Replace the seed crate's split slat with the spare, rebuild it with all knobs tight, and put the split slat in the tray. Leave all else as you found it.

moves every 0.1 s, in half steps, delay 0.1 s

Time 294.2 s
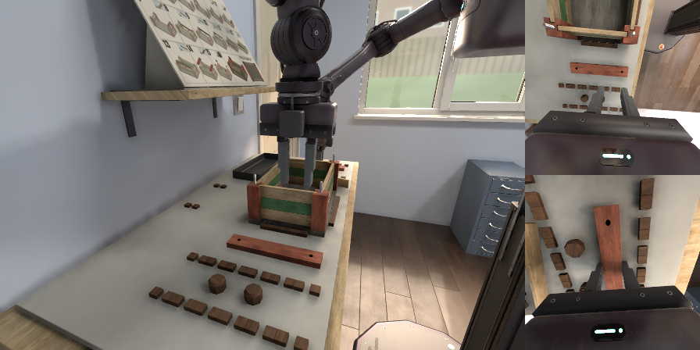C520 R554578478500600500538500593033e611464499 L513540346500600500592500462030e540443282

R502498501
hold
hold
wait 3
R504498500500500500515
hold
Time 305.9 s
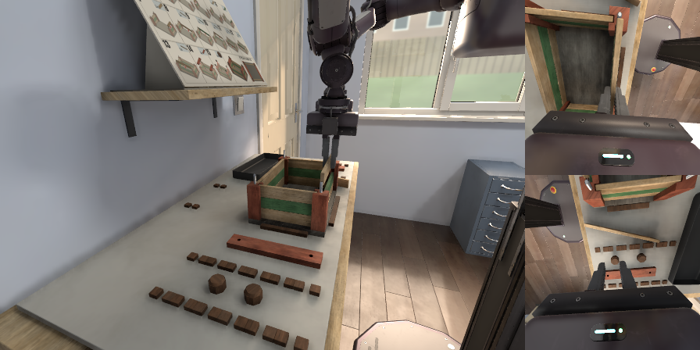C520 R557545450500600500407500538026e603442497 L540549393500600500592500462007e519451328

hold
L503494499
L503486499
L500476496
L495470487
L489472466
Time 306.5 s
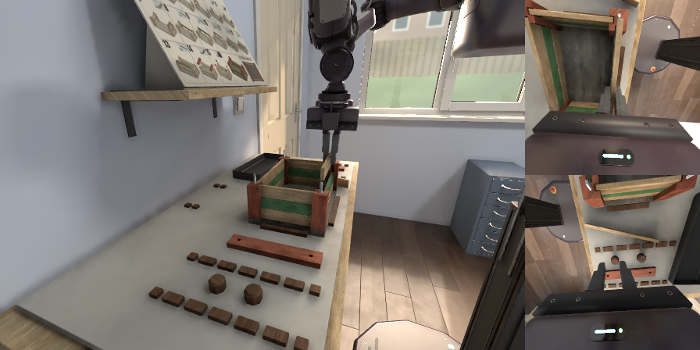C520 R557546450500600500407500538026e603442497 L540545392500600500592500462007e519450327

L480480442
L474488422
L472494408e528486405
L469496404e537486405
L467498405e545488408
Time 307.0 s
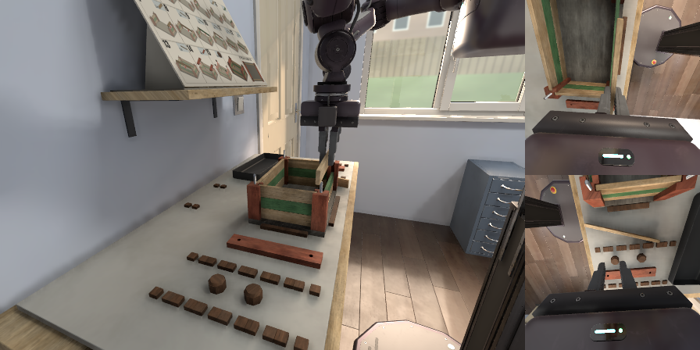C520 R557546450500600500407500538026e603442497 L533541373500600501592500462007e523446308

L466500407
L466502407
L468502408
L468502406
L469504409
